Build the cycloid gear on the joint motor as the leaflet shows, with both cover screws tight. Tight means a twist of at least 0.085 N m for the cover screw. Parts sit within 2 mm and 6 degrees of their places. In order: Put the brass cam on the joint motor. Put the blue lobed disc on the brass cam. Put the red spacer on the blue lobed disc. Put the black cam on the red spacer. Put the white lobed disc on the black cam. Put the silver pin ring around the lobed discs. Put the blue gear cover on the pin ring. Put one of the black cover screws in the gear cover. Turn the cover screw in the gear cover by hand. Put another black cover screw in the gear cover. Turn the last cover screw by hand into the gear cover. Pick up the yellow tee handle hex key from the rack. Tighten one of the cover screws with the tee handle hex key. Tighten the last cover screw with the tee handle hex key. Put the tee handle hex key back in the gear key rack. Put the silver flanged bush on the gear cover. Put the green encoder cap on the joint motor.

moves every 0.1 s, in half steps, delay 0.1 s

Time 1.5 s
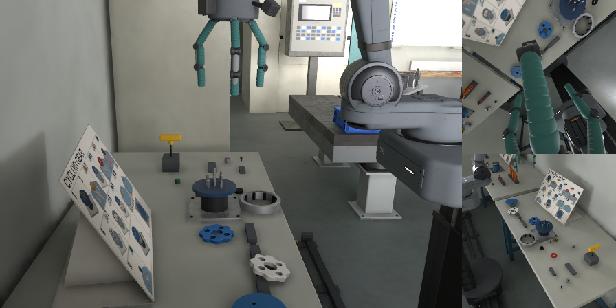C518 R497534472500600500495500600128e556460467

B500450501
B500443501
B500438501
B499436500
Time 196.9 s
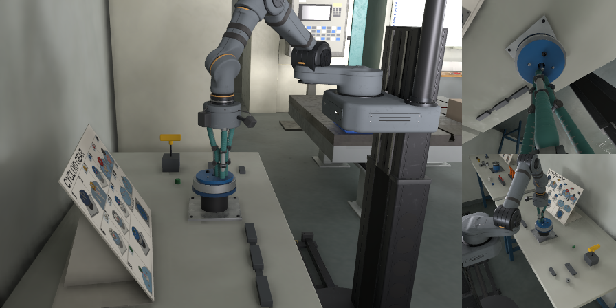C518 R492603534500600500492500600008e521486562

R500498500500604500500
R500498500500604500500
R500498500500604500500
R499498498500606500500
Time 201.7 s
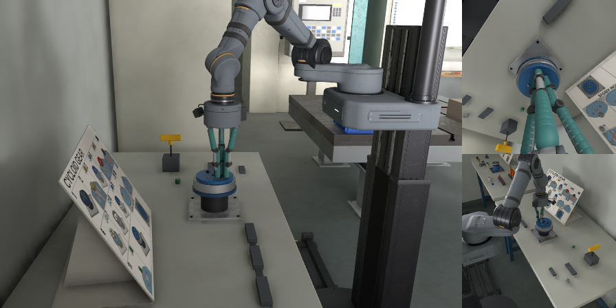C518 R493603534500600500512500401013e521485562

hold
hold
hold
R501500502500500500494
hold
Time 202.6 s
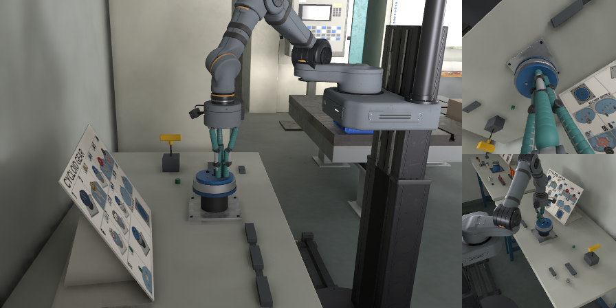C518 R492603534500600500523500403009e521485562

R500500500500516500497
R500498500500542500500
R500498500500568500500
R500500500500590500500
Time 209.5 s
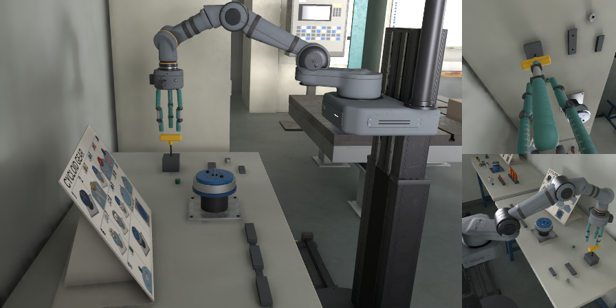C518 R446592622500600499584500555052e501498615

R498506512
hold
hold
hold
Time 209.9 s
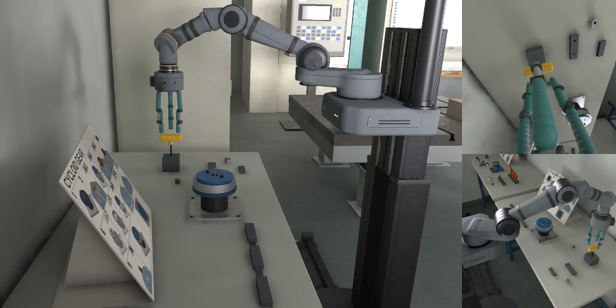C518 R445593625500600499584501555052e500500617

R500508500
R498514501
R498522501
R498526501
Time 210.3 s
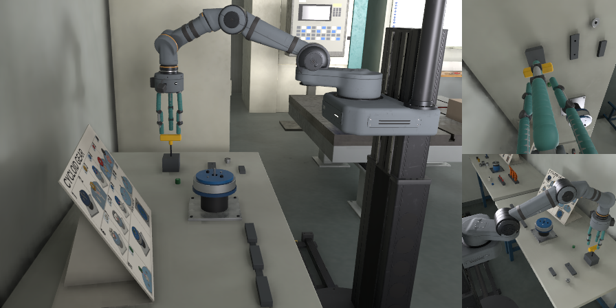C518 R445595625500600499584500555052e500501617

R500528500
R501528502
R500524500
R500518500
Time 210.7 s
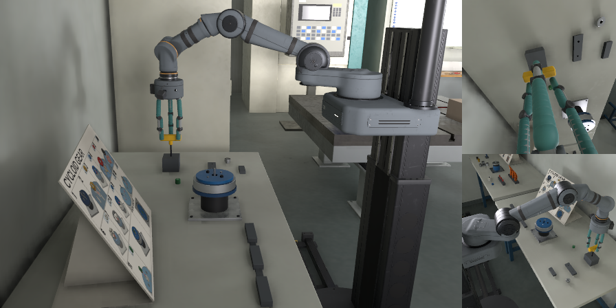C518 R445601625500600499584500555052e499504617

hold
R500502500
hold
hold
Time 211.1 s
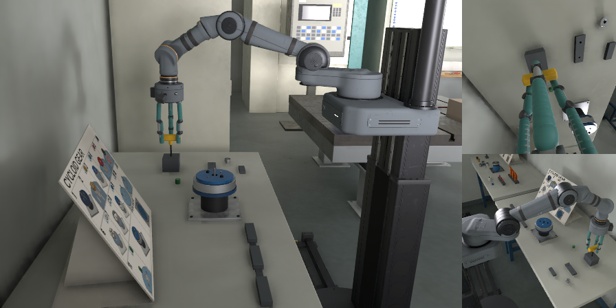C518 R445603625500600499584501555052e498505617

R500500500500500500470
hold
hold
hold
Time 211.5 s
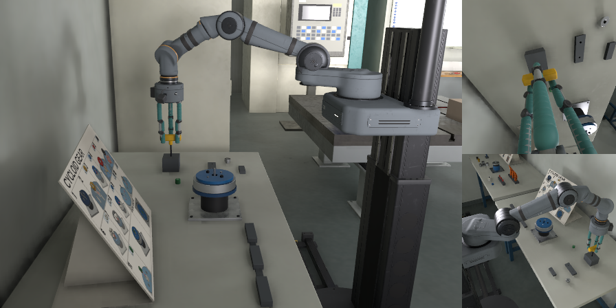C518 R445603625500600499584501555038e498505617

hold
hold
hold
hold
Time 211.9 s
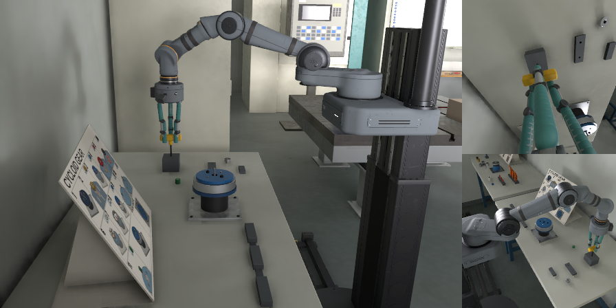C518 R445603625500600499584500555030e498505617

hold
R500500500500500500490
hold
hold
hold
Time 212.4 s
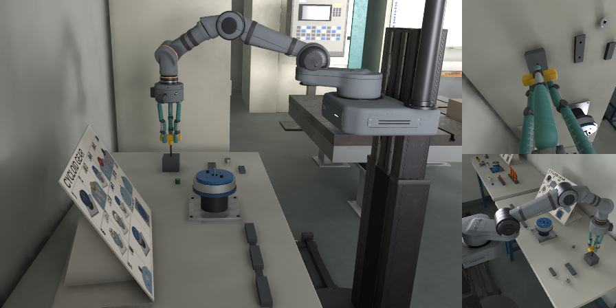C518 R445603625500600500584500555030e498505617

hold
R500488500
R500476500
R500462500
R502454499
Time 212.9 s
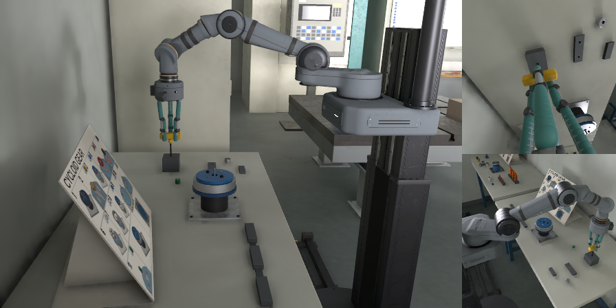C518 R445601625500600500584501555029e499503617

R502450499
R501450497
R500450496
R503450492500498500500
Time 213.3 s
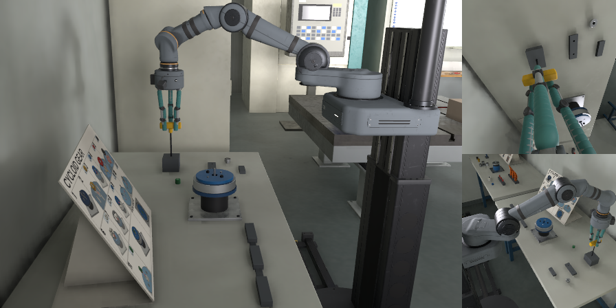C518 R445591625499600499584501555029e501498617

R511452480500490500500e517474493
R519454464499482498500
R525454450499478498500
R528458443500476500500
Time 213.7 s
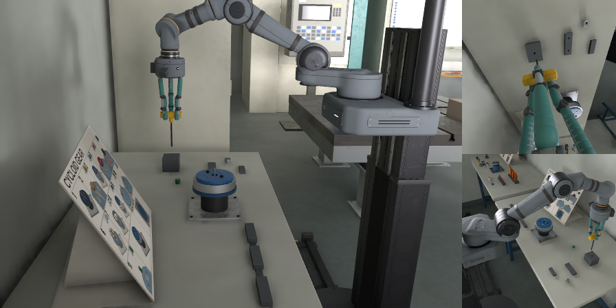C518 R447580621499600499580501561029e505492615

R531466439502472499500
R533474440501468497500
R533484440499466498500
R533492438499466498500
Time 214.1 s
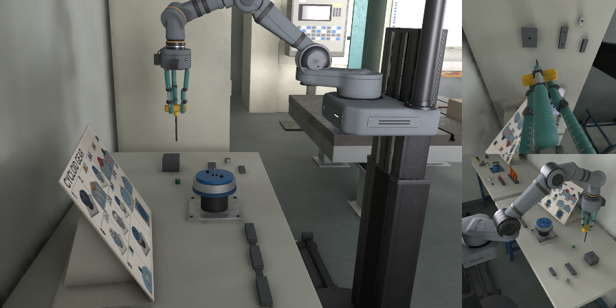C518 R454572608499600500565500576029e511483608

R532492437499466498500
R533490434499464498500
R533492434499464498500
R534492436500464500500
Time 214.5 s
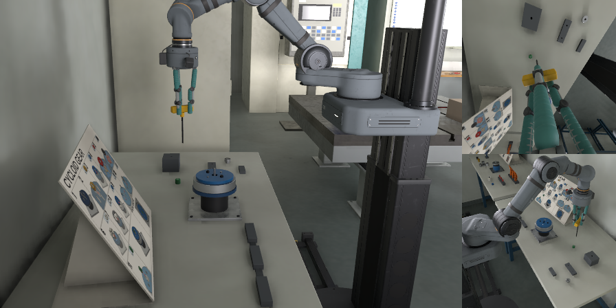C518 R461571595500600500544500590029e517478602

R533492438500464500500
R533492438499466498500
R533490438499466498500
R533490438499464498500
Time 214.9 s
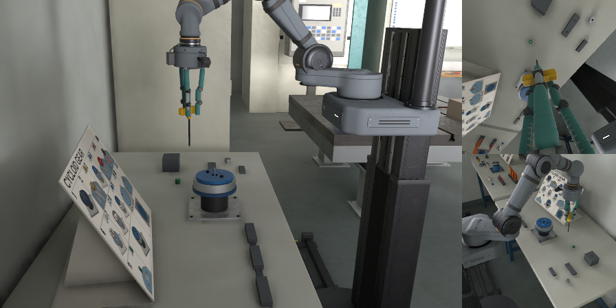C518 R468569581500600500518500598029e521474595

R536492437500464500500
R534492436500466500500
R534492436499466498500
R532492437499464498500
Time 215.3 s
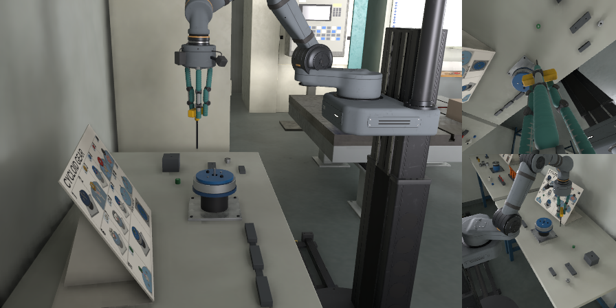C518 R475567568499600500492500600029e526471589

R533494438499464498500
R533494440500466500500
R533494440500470500500
R534496442500472500500
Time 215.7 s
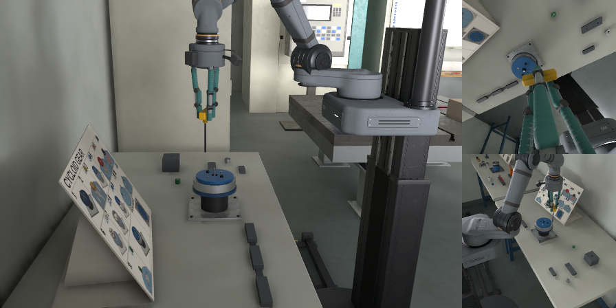C518 R482566554500600500466500594029e529470583

R532502447499478498500
R532506452497482499500
R529506455497484499500
R526506459500486500500e505506481
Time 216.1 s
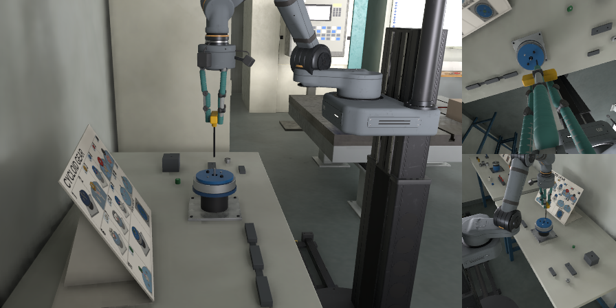C518 R489566543500600500450501587029e532470577

R519514468500492500500
R512522477
R507522486
R505516491
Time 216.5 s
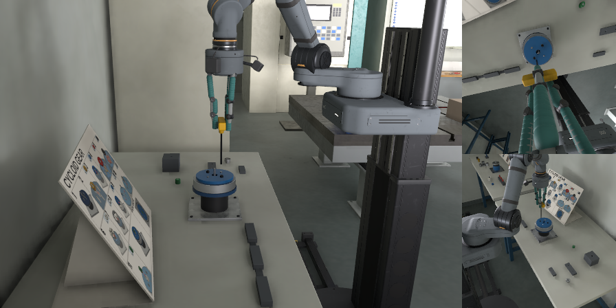C518 R494569535500600500445500583029e532471573

R505510496500500500500
hold
hold
hold
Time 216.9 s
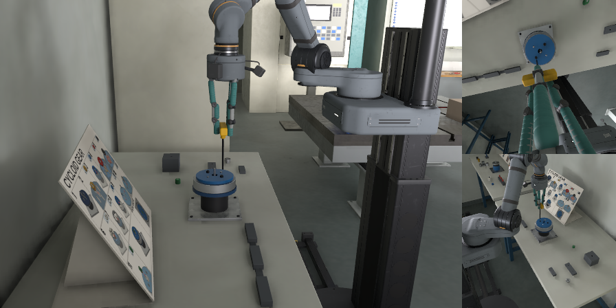C518 R494571534500600500444500583029e532472572

R498506501500498500500
R496514502
R496518502500498500500
R497516499
R499510498
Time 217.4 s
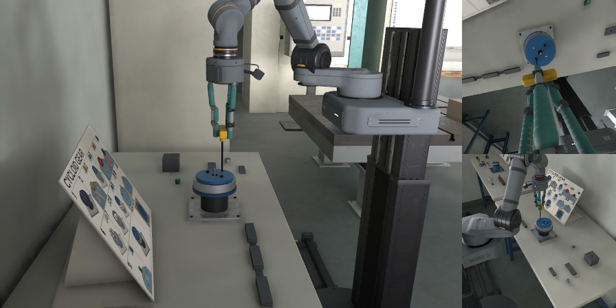C518 R494574534500600500443501582029e531473571

hold
hold
hold
R501502502
R501506502
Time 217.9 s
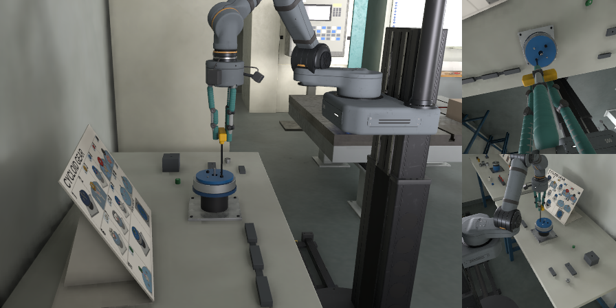C518 R494575534500600500443501582029e531473571

R500508500
R500506500
R500504500
hold
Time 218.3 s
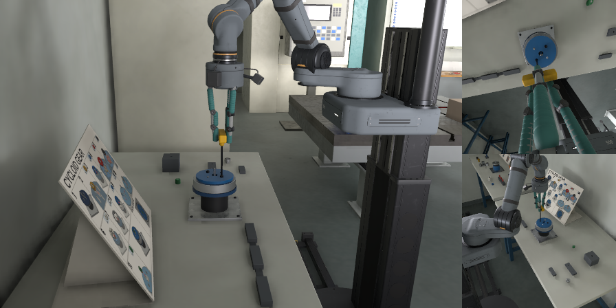C518 R494577534500600499443501582029e531474571

hold
R500500500500514500500
R499500498500530500500
R499500498500538500500
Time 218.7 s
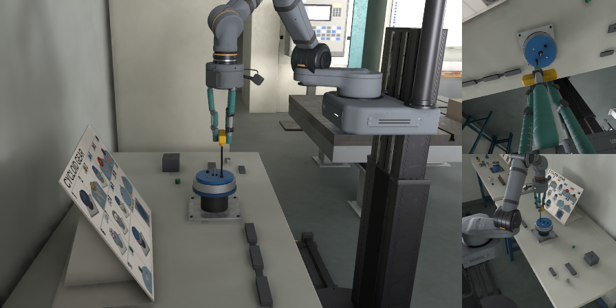C518 R494577534500600499449501586029e531474571

R499500498500538500500
R497500499500538500500
R497500499500538500500
R497500499500538500500
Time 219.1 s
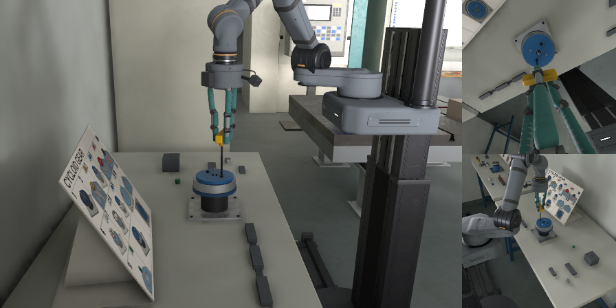C518 R494577534500600500475501597029e530474570

R497500499501538502500
R497500499501538502500
R498500501501534502500
R498500501501522502500
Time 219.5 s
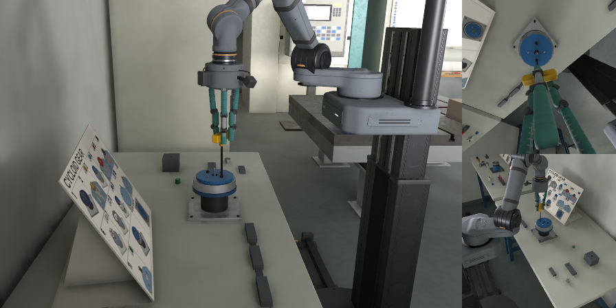C518 R493577533500600499502501600029e530474570

hold
hold
hold
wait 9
R498500501500514500500
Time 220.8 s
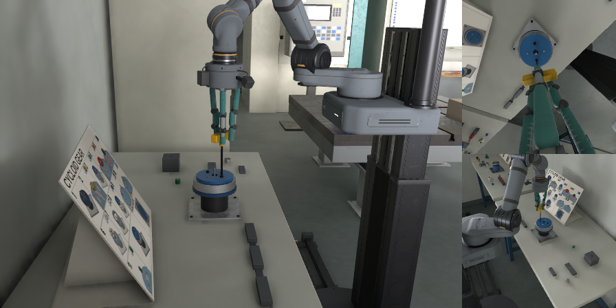C518 R493577533500600499509501600029e530474570

R498500501500528500500
R498502501501534502500
R498502501501532502500
R498502501500520500500
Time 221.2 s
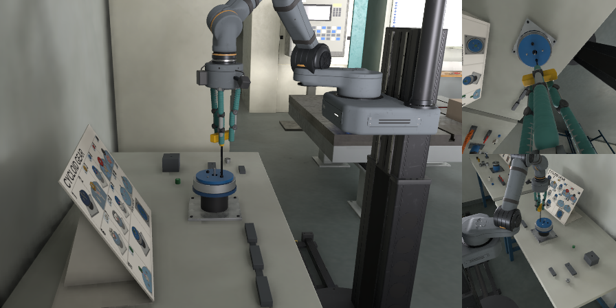C518 R493577533500600499524501597029e530474570

hold
hold
hold
hold
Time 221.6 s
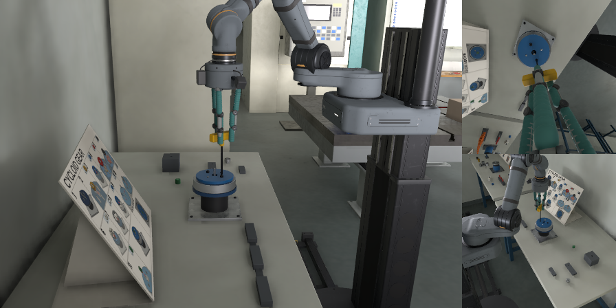C518 R493577533500600499532501595029e530474569

hold
hold
hold
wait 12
R498502501503512501500
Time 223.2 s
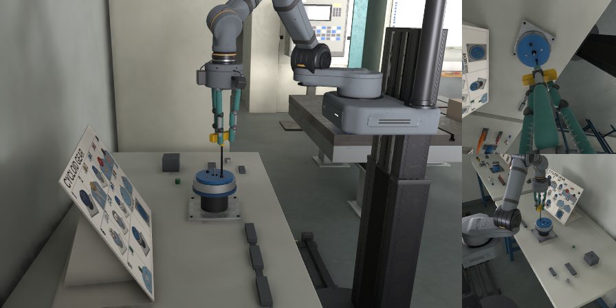C518 R493577533500600499532501595029e530474570

R497502499503524501500
R498502501500530500500
R496502502500528500500
R498502501500518500500
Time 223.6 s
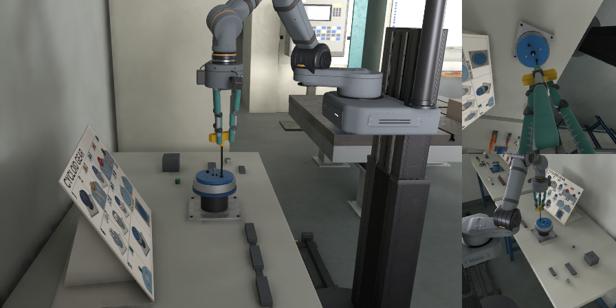C518 R493577533500600499545501590029e530474569

hold
hold
hold
hold
hold
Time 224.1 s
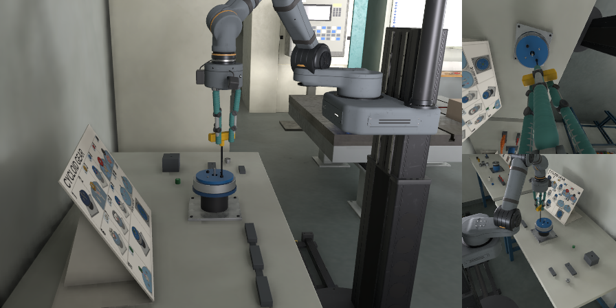C518 R493577533500600499551501586029e530474569

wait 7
R498498501501498502500
R498494501501496502500
R498484501500494500500
R498472501
R496458502501500502500
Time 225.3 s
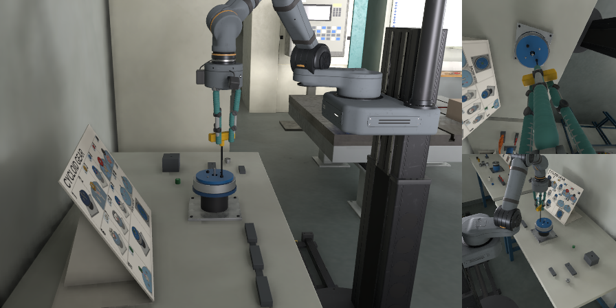C518 R493577533500600499549501587029e530473569

R493446505502506504500
R484440513502518504500
R509496505499498503500
R523522499500488500500
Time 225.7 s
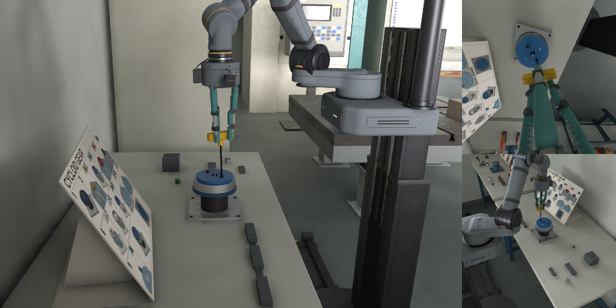C518 R491573534502600499553500585030e530473571

hold
hold
hold
R502496499
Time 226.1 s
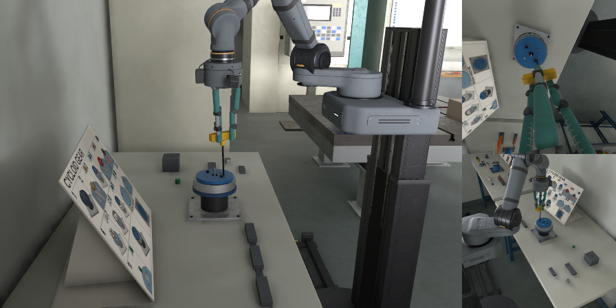C518 R493576534502600500549499587030e529473569

R502490499
R500484500
R500480500
R499474503501502502500
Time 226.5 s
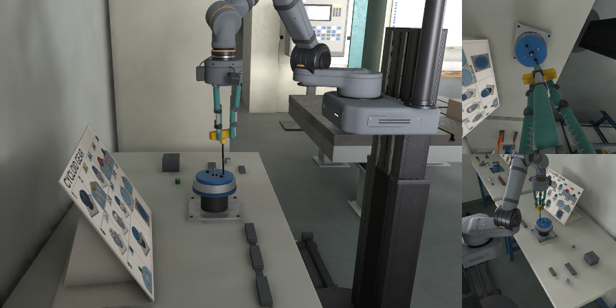C518 R493574534501600499549500587030e530472570

R494472502501504502500
R484476509501514502500
R473482518500522500500
R466490523500528500500
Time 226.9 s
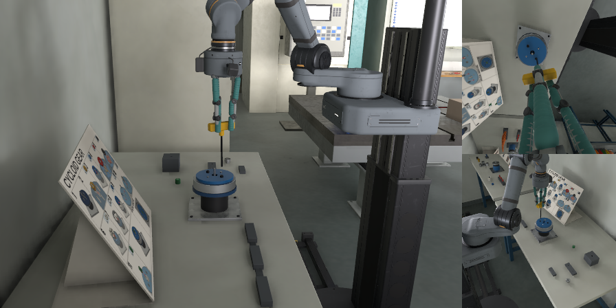C518 R492568535500600499553501585030e532471572

R464498524500528500500
R466504523501526502500
R472512521500522500500
R479518513500514500500
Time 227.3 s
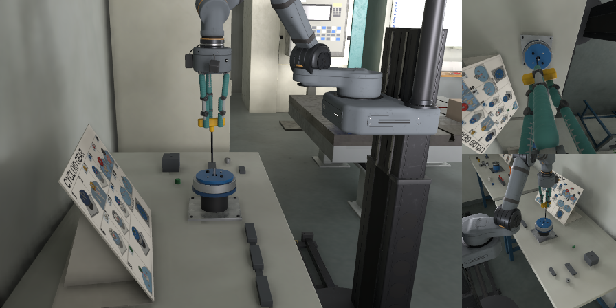C518 R485568540500600499569501572030e528472574

R488522507501508502500
R494520502
R500514500
R502506499
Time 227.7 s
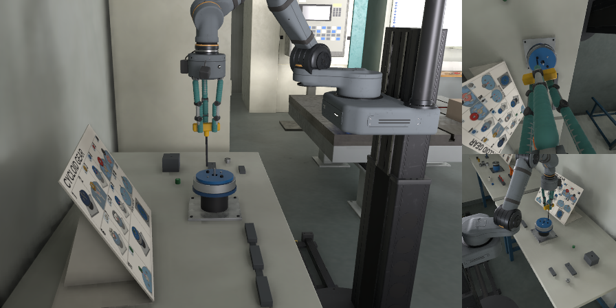C518 R482572542500600499574501567030e525474573

hold
R500500500
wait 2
R500502500
R501504502
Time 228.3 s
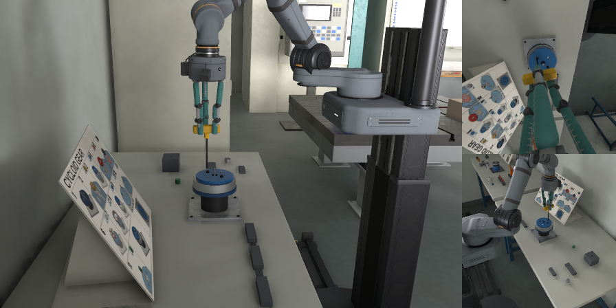C518 R482573542499600499574501567030e525474573

R503506503499498498500
R503506503
R502504504
hold
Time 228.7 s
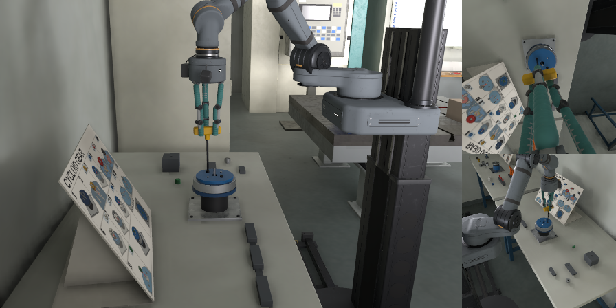C518 R482574542500600499574501568030e525474574

hold
hold
R500504500
R500506500
R500508500
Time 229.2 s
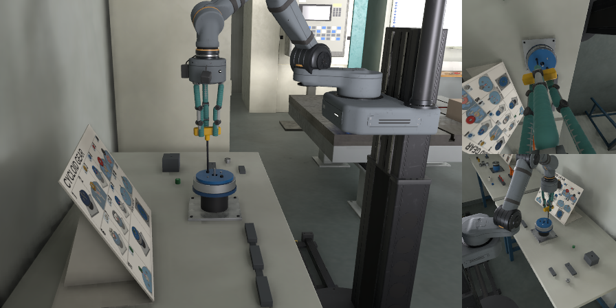C518 R482575542500600499574501568030e525474574

R500506500
R500504500
hold
hold
R500500500500516500500
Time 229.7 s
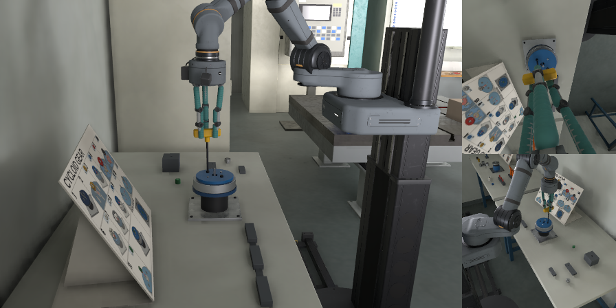C518 R482576542500600499574501568030e524475573

R498500501500530500500
R498500501500536500500
R498500501500538500500
R498500501500538500500
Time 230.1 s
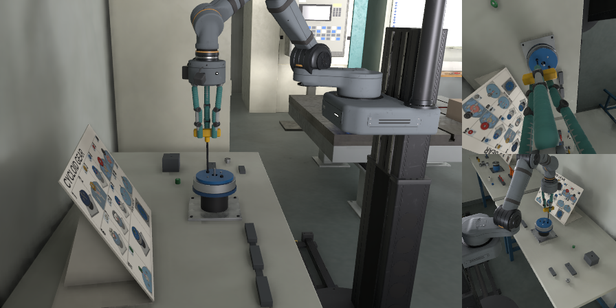C518 R482576542500600499586501551030e524475573

R498500501500540500500
R498500501500540500500
R498500501500536500500
R498500501500524500500
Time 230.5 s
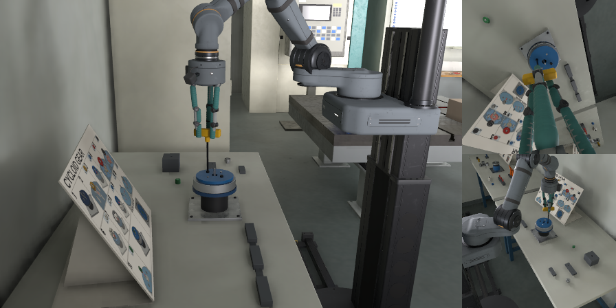C518 R482576542500600499597501525030e524474573

hold
hold
hold
hold
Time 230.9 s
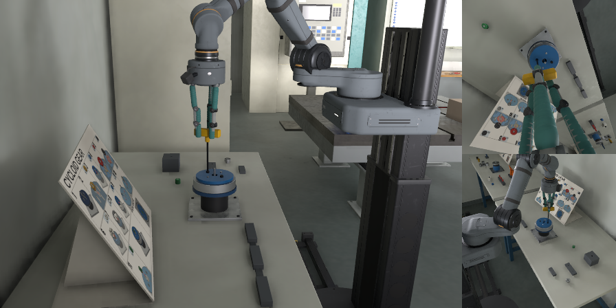C518 R482576542500600499598500519029e524474573

hold
hold
hold
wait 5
R498500501500516500500
